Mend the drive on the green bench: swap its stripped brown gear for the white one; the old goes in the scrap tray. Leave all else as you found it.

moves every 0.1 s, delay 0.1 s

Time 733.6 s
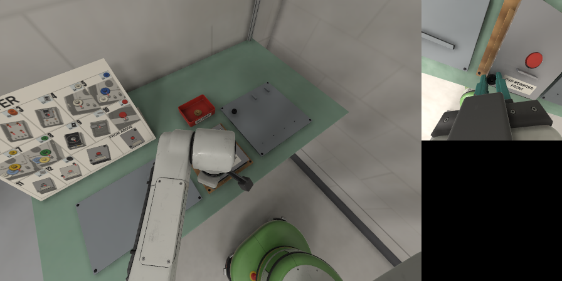C564 R499620278499600501545500589021e483564196 E466564

R500499500500541500500
R500500500500536500500
R500500500500525500500
R501499500500517500500
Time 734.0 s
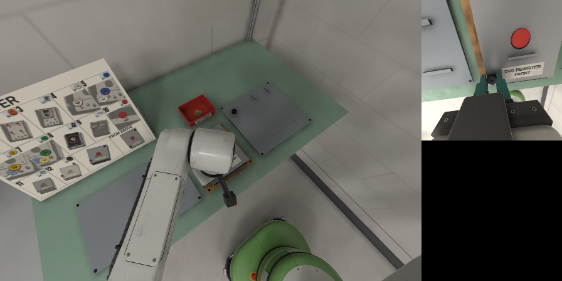C564 R500620278499600501584500553021e477555197 E466564

R501499500500514500500
R501499501500514500500
R500499501500514500500
R499499500500514500500
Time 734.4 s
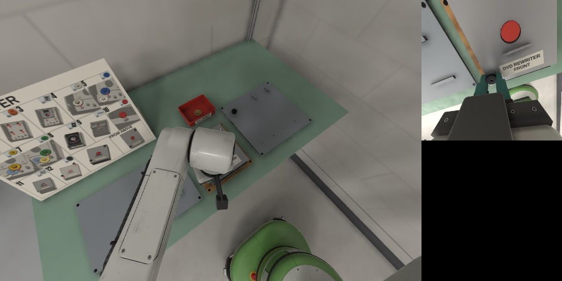C564 R500620278499600501594500535021e475551198 E466564

R500499500500514500500
R500499499500514500500
R500500499500520500500
R500500500500530500500
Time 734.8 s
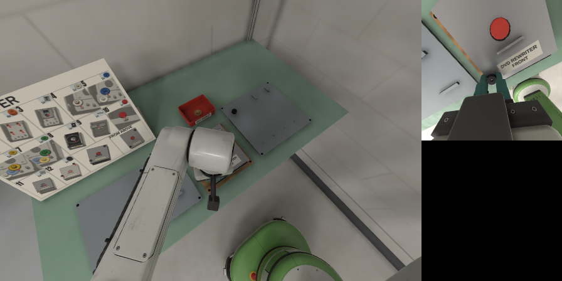C564 R500620278500600501599500515021e474548199 E466564

R500500500500538500500
R500499500500532500500
R500499499500517500500
hold
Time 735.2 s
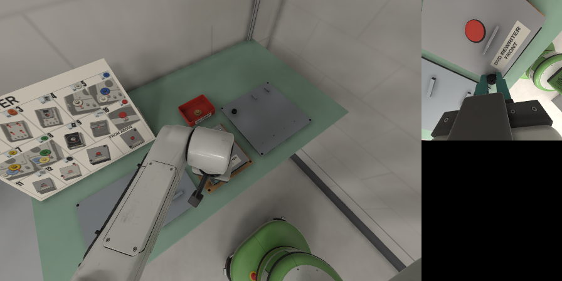C564 R500620277500600501596500471021e471541202 E466564

hold
R500500500500500500514
R500500500500500500512
hold
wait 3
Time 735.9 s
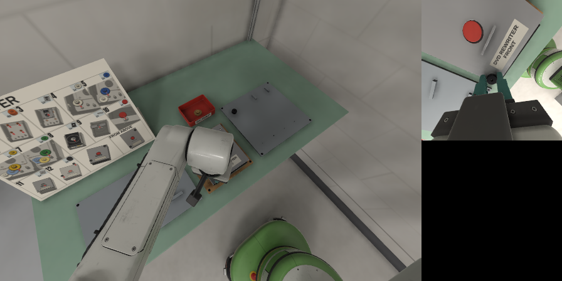C564 R499620277500600501595500469029e470541202 E466564

hold
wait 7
R500499500500493500500
R501499500500481500500
R501500500500471500500
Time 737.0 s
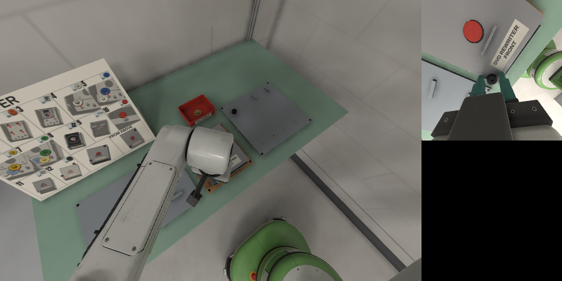C564 R499620277500600501596500473033e471541202 E466564

R501500500500468500500
R500500500500468500500
R500500501500468500500
R500500500500475500500
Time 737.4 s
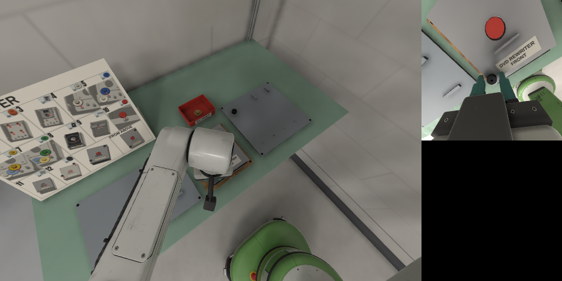C564 R500620278500600501599500516033e474548199 E466564

R500499500500487500500
hold
R500500500
hold
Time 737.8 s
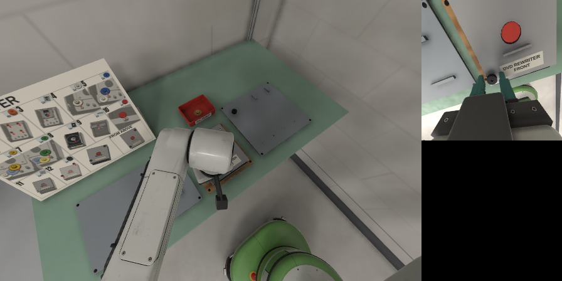C564 R499620278500600501592500538033e476552198 E466564

hold
hold
hold
R501500500500500500491
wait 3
R500500500500500500491
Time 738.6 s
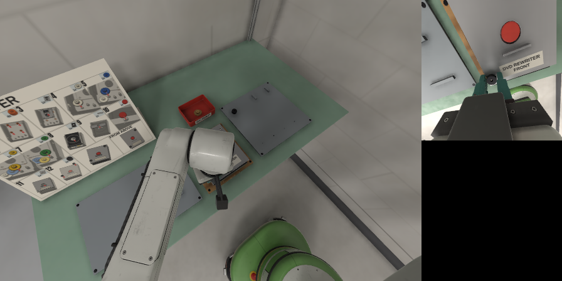C564 R500620278500600501593500538024e476552198 E466564

hold
hold
R500499500500500500491
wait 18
R500499500500503500500
R500499500500507500500
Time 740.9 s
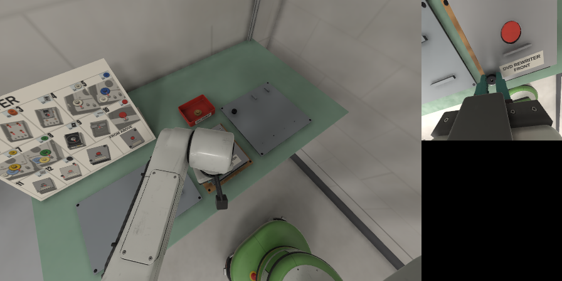C564 R500620278500600501592500538020e476552198 E466564

R501500500500510500500
R501500500500510500500
R501499500500507500500
R501499500500505500500
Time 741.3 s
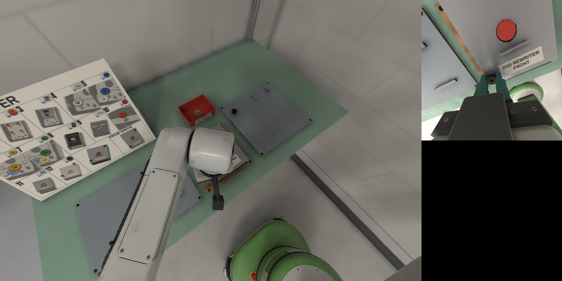C564 R500620278500600501596500528020e475550199 E466564

R501499500500505500500
R501499500500505500500
R500499500500504500500
R500499500500504500500
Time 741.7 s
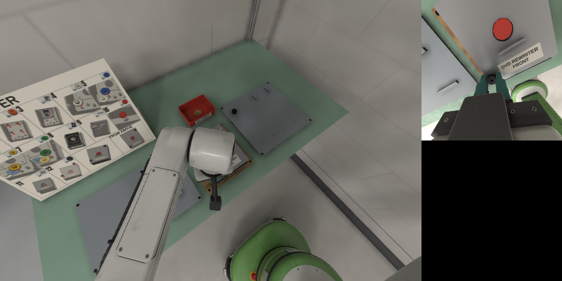C564 R500620278499600501598500522020e475549199 E466564

R500499500500504500500
R500500500500505500500
R500500500500499500500
hold
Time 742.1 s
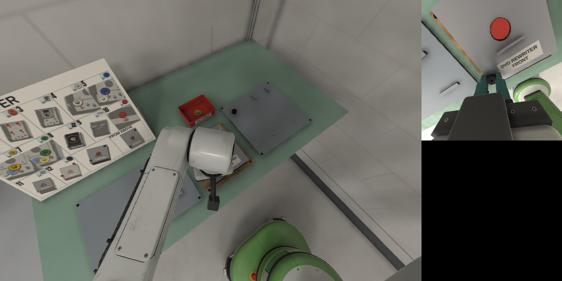C564 R500620278499600501598500517020e474549199 E466564

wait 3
R500500500500500500515
R500500500500500500513
hold
hold
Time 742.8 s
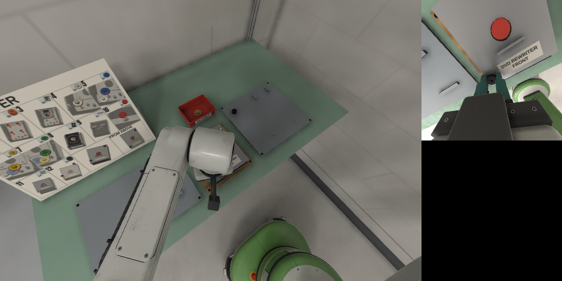C564 R500620278499600501598500519020e474549199 E466564

hold
hold
hold
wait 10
R500499500500496500500
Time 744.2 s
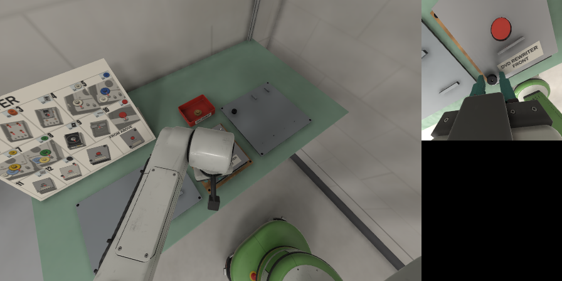C564 R499620278499600501598500519033e474549199 E466564

R500499500500489500500
R501500500500483500500
R501500500500485500500
R500500500500492500500
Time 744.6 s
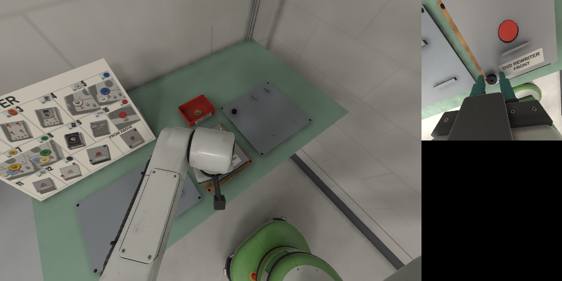C564 R500620278500600501594500535033e476551198 E466564

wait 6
R500500500500500500467
hold
hold
hold
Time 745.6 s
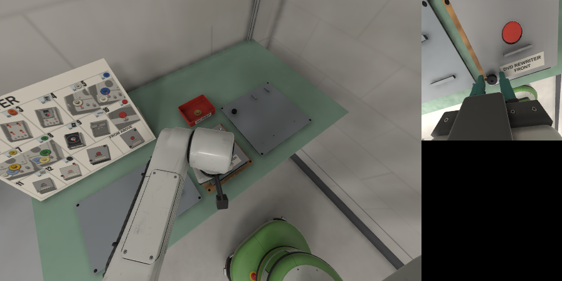C564 R499620278499600501592500539033e476553198 E466564

hold
hold
hold
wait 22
R500499500500502500500
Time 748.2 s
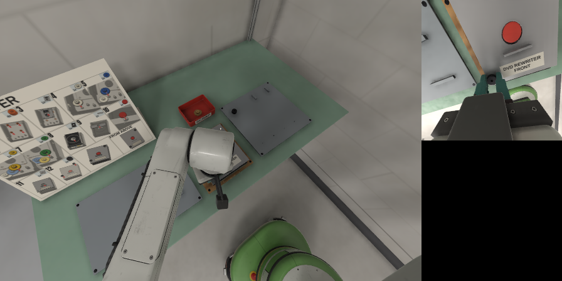C564 R500620278499600501592500539021e476553198 E466564

R500499500500507500500
R501499500500510500500
R501499500500511500500
R501499500500512500500
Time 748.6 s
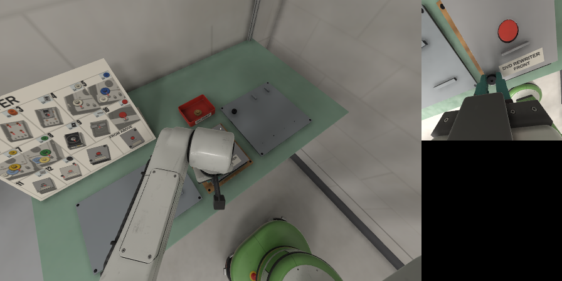C564 R500620278499600501595500530020e476551198 E466564

R500499500500512500500
R500499500500510500500
R501499500500507500500
R501499500500505500500
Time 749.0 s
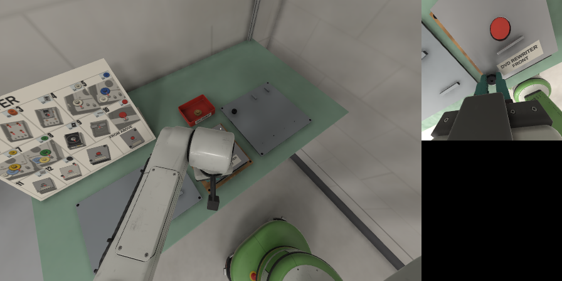C564 R499620278499600501599501517020e474549199 E466564

R500500500500500500500
hold
hold
hold
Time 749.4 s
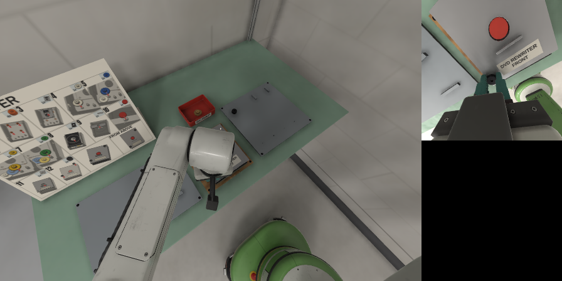C564 R499620278499600501599501516020e474549199 E466564

hold
R500500500500499500515
R500500500500499500513
hold
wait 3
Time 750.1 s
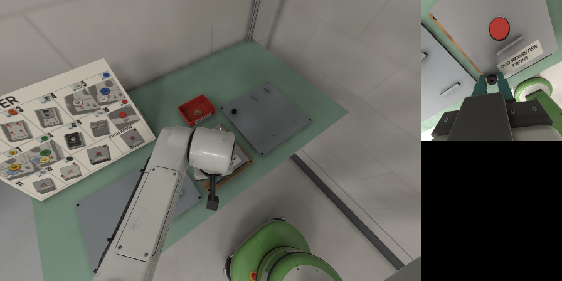C564 R499621278499600501599501516032e474549199 E466564

hold
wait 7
R501495500
R501489499
R500482500
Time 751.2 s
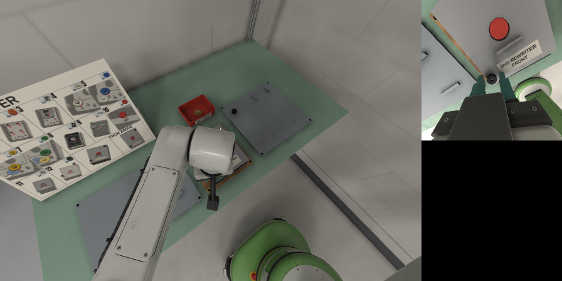C564 R500619278499600501599500516033e474549199 E466564

R501479504499500500500
R506483516499498500500
R510489528499495500500
R513495539500493500500
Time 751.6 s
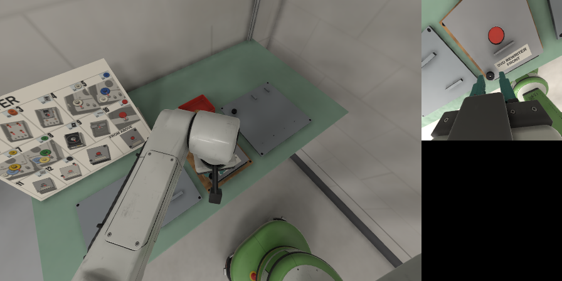C564 R501612282499600500598501518033e471546203 E466564

R515499545500493500500
R516501547500493500500
R516501547500492500500e495511558
R515501547500492500500
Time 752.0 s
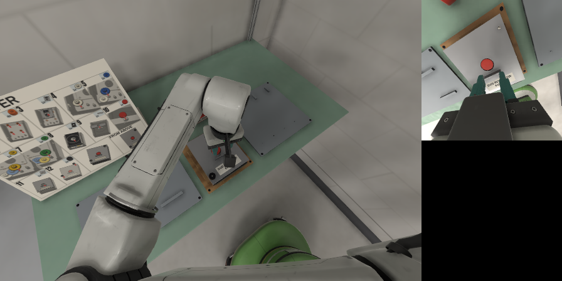C564 R507612300500600499596501529033e467552225 E466564

R515501546501492500500
R516501546501492500500
R516501546501493501500
R516502547500493501500
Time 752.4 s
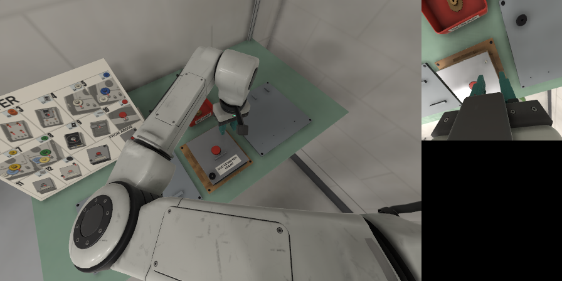C564 R514612320500600499592501540033e468556248 E466564

R516502546500492500500e512502548
R516502544501492500500e513500544
R515502541501493500500e514500539
R512505537501494500500e515502533
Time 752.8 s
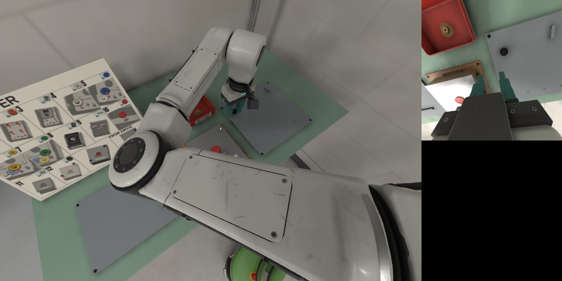C564 R521613338499600499587501549033e473557268 E466564

R509509531501495500500e514503526
R506516519501497500500e511507515
R503522508e507510504
R500522502
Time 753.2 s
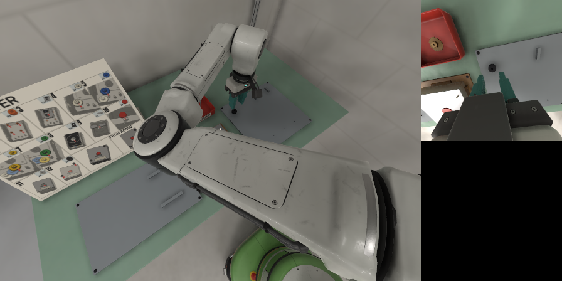C564 R524618349499600499584501555033e479559280 E466564

R500518501
R499512500
R499508500
hold
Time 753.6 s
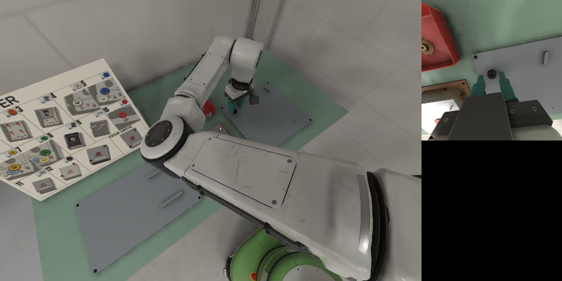C564 R524625350499600499584501554033e481562279 E466564

hold
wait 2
R500502499
R501504499
R501505499
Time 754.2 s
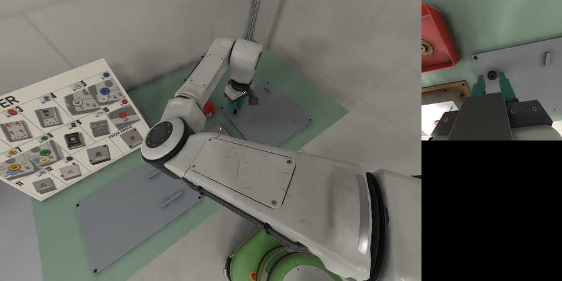C564 R524626350499600500584501554033e481563279 E466564

R501504500
R500504500
R500504501
R500504500
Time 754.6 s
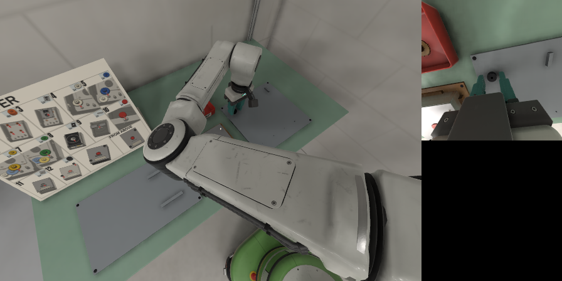C564 R524628350499600500584501554033e481564278 E466564

R501503500
R500503500
R500502500
R500502500
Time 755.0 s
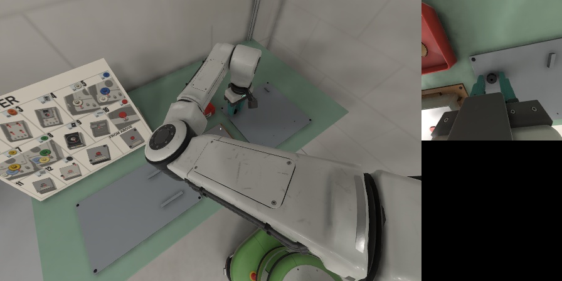C564 R524630350499600500584501555033e482565278 E466564

hold
R500501500
R500501500
hold
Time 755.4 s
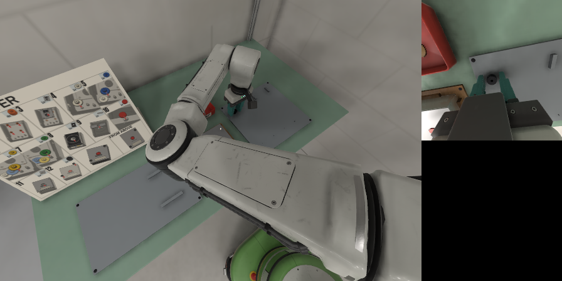C564 R524630350499600500584501554033e482565278 E466564

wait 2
R501500500500500500495
hold
R500500500
hold
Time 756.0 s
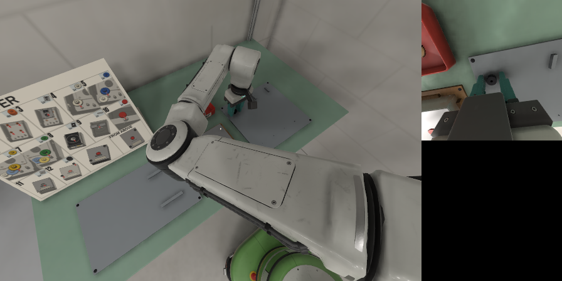C564 R524631350499600499584501554033e482565278 E466564

hold
R500500500500500500495
hold
R500499499500500500495
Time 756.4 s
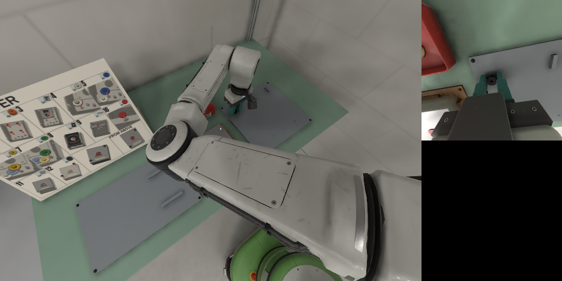C564 R524631350499600499584501554023e482565278 E466564

hold
R500500500500500500495
hold
hold
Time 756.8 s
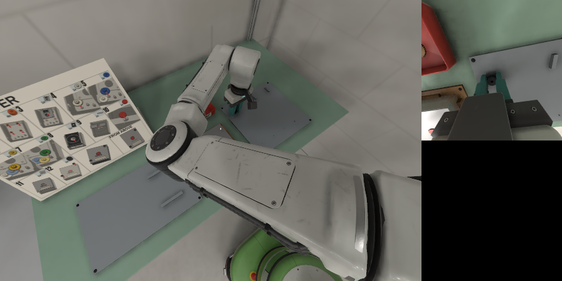C564 R524631350499600499584501554021e482565278 E466564

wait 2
R500495500
R500490500
R501484500
R501479500e495488504
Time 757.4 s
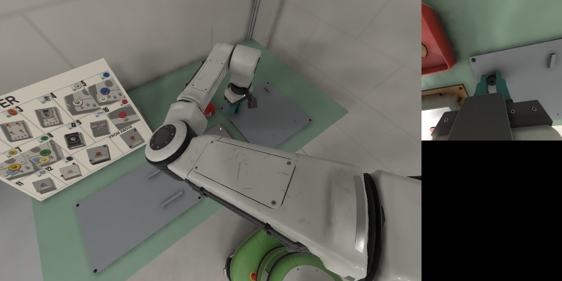C564 R524629350499600499584501554021e482565278 E466564

R500473500e494484505
R498468497
R493469488
R487474477
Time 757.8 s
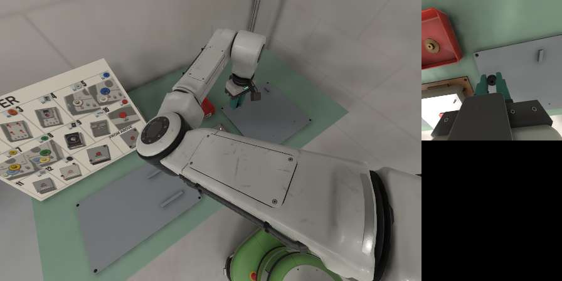C564 R524618349499600500584501554021e479559279 E466564

R482484470
R480493468
R480498469e487498466
R482499471e489497469
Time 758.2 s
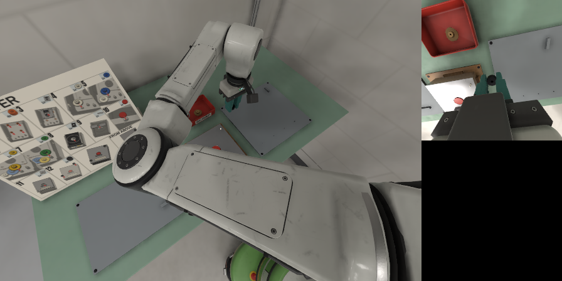C564 R517611339499600500584500555021e473558268 E466564

R485499474e492498472
R488499477e494499475
R490499482
R491500486
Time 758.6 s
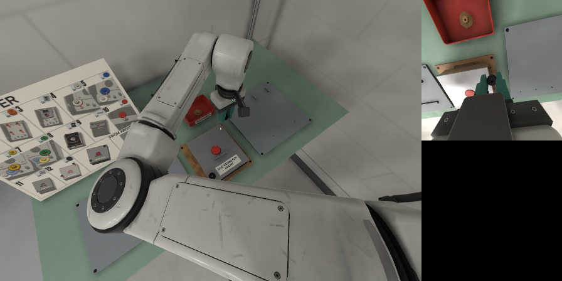C564 R511611328500600500584501554021e469557256 E466564

R494503492
R498504496
R500503499
hold
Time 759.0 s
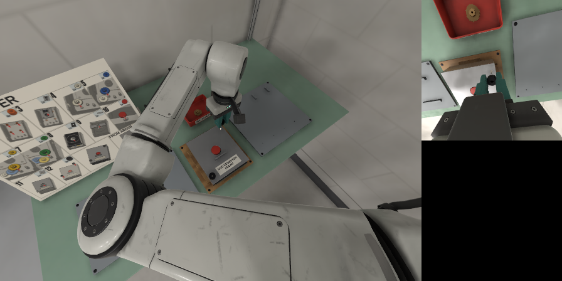C564 R508611324500600499584501554021e469557251 E466564

R500500500
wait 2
R500500500
R500502500
R500503500
R501504500
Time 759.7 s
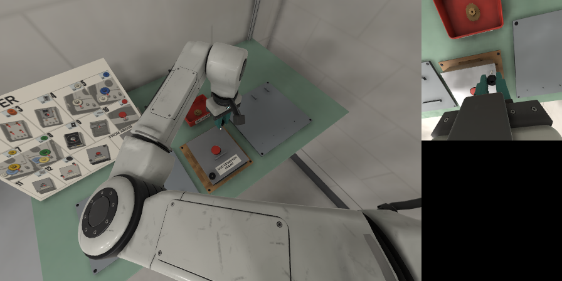C564 R508612324499600499584501554021e469557251 E466564

R501504500
R501504499
R500504499
R500504499
